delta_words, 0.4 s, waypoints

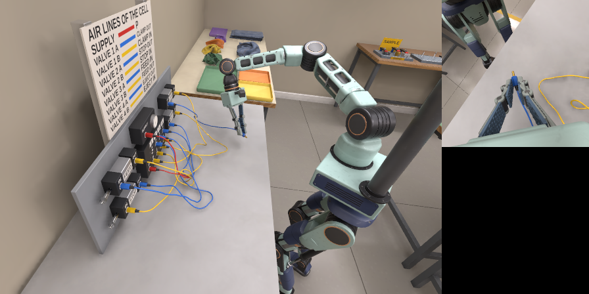R 145 606 891, 32 88 -35, -75 1 -66, 13. Base. Camera 692, 5 62 78, 100 -8 0

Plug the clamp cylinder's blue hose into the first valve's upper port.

R left 30 up 10 near 30 tipaway 4 cw 30 tipleft 3 close 13 B500500500
